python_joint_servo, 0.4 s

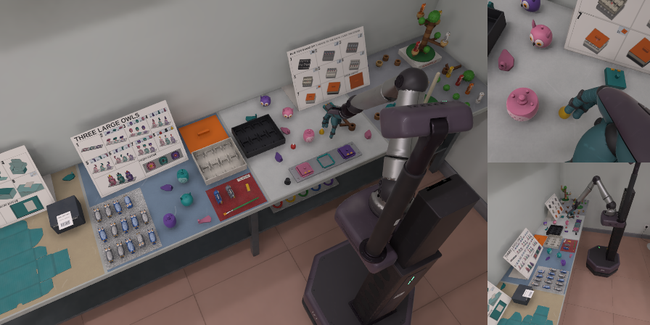R joints 35 49 23 101 -3 11 1, 561 -84 73, -16 32 -93, 94 -23 -24, 70, tips 15 4 124, 23 89 125, 6 90 126, -10 40 66, -22 39 59. Torso joints 679. Base. Camera -404 719 1526, 54 -21 -81, -42 -91 -5
arm.servo_j([0.616, 0.854, 0.394, 1.757, -0.059, 0.189, 0.014])
arm.gripper.move(0.070)
arm.move_thumb(0.015, 0.004, 0.124)
arm.move_index(0.023, 0.089, 0.125)
arm.move_middle(0.006, 0.090, 0.126)
arm.move_ring(-0.010, 0.040, 0.066)
arm.move_little(-0.022, 0.039, 0.059)
torso.move(0.679)
base.move(0.000, 0.000, 0.000)

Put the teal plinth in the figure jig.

arm.servo_j([0.003, 0.927, -0.317, 1.538, 0.131, 0.269, 0.603])
arm.move_thumb(0.015, 0.003, 0.125)
arm.move_little(-0.021, 0.039, 0.060)
